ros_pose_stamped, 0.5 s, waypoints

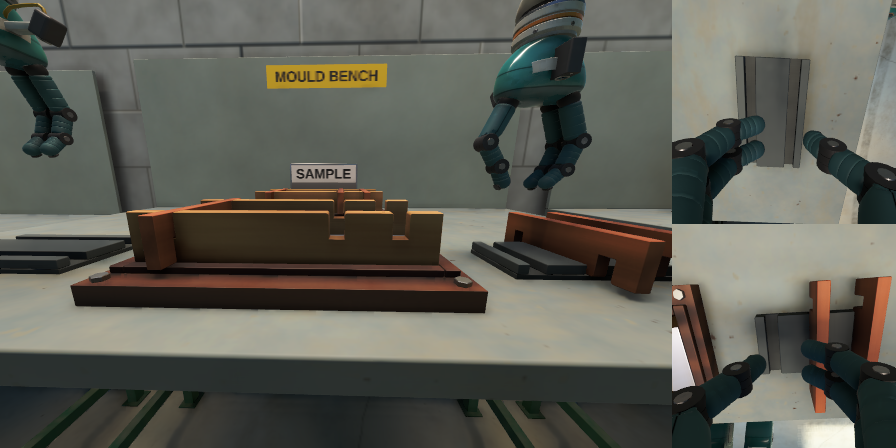R 490 -227 111, 0 0 -100, 0 -100 0, 29, tips 0 -24 145, 12 22 147, -12 22 146. L 457 395 153, 0 0 -100, -100 0 0, 31, tips 0 25 145, 12 -24 147, -12 -24 147. Base. Camera 188 3 110, 98 3 -20, 3 -100 0
right_pose: {position: {x: 0.4895, y: -0.2266, z: 0.1108}, orientation: {x: -1.000, y: 0.002, z: 0.001, w: 0.000}}
right_gripper: {position: 0.0286}
right_thumb: {thumb_x: 0.0000, thumb_y: -0.0236, thumb_z: 0.1453}
right_index: {index_x: 0.0115, index_y: 0.0220, index_z: 0.1470}
right_middle: {middle_x: -0.0115, middle_y: 0.0223, middle_z: 0.1464}
left_pose: {position: {x: 0.4572, y: 0.3950, z: 0.1529}, orientation: {x: -0.706, y: 0.708, z: 0.000, w: 0.001}}
left_gripper: {position: 0.0313}
left_thumb: {thumb_x: 0.0000, thumb_y: 0.0247, thumb_z: 0.1453}
left_index: {index_x: 0.0115, index_y: -0.0237, index_z: 0.1467}
left_middle: {middle_x: -0.0115, middle_y: -0.0238, middle_z: 0.1468}
base: {forward: 0.0000, left: 0.0000, turn_left: 0.000}

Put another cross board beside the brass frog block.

right_pose: {position: {x: 0.4939, y: -0.2706, z: 0.0952}, orientation: {x: -1.000, y: 0.002, z: 0.001, w: 0.001}}
right_gripper: {position: 0.0287}
right_thumb: {thumb_x: 0.0000, thumb_y: -0.0239, thumb_z: 0.1453}
right_index: {index_x: 0.0115, index_y: 0.0227, index_z: 0.1470}
right_middle: {middle_x: -0.0115, middle_y: 0.0229, middle_z: 0.1463}
left_pose: {position: {x: 0.4572, y: 0.3954, z: 0.1533}, orientation: {x: -0.706, y: 0.708, z: 0.000, w: 0.002}}
left_gripper: {position: 0.0311}
left_thumb: {thumb_x: 0.0000, thumb_y: 0.0242, thumb_z: 0.1452}
left_index: {index_x: 0.0115, index_y: -0.0235, index_z: 0.1467}
left_middle: {middle_x: -0.0115, middle_y: -0.0235, middle_z: 0.1467}
base: {forward: 0.0000, left: 0.0001, turn_left: 0.000}
